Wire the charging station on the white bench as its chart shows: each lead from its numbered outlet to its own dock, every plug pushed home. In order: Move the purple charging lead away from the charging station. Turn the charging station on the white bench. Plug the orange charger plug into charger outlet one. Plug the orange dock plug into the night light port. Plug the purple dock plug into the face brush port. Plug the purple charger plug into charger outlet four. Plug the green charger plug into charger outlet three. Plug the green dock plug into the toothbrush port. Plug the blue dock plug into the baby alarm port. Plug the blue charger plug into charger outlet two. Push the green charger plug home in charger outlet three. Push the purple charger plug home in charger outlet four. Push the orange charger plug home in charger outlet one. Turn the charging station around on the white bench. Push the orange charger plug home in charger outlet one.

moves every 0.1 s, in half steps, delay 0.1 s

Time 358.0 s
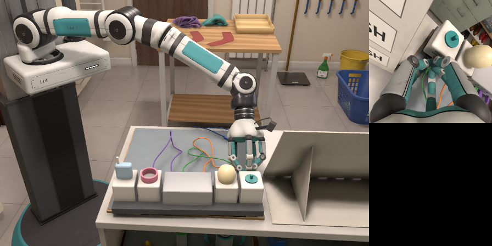C531 R544661444501575433404520521006t500490644i509497644m505508643r495514645l488493645e454578519

hold
hold
R496498495
R494498494
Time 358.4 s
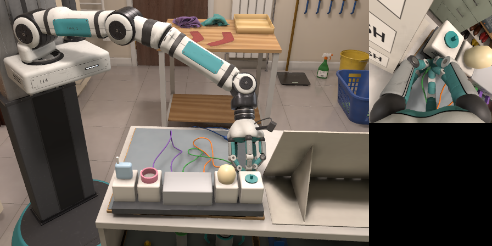C531 R544661444501575433404520521006t500490644i509497644m505508643r495514645l488493645e454578519

hold
hold
R495498497498502499500
hold
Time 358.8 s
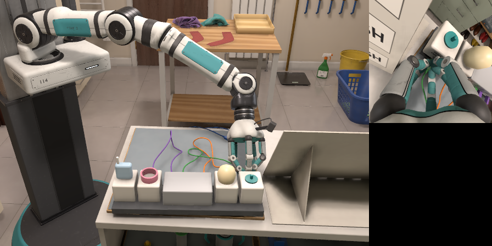C531 R544661443501575433404521521006t500490644i509497644m505508643r495514645l488493645e454578519

hold
hold
R495498497496500500500
R495498497488500500500
R497498498486500501500
